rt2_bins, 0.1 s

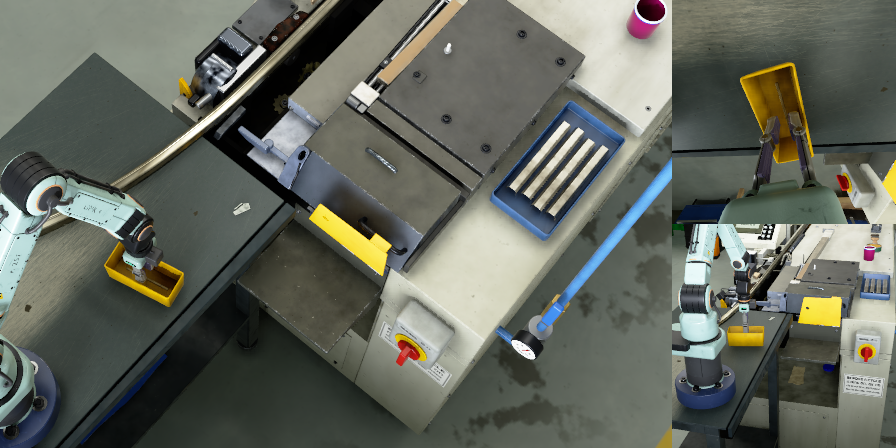R 303 -26 209, 0 0 -100, 98 21 0, 13. Camera -87 -580 1992, 34 19 -92, 63 -77 8

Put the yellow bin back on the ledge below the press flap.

0 129 128 132 128 128 128 219
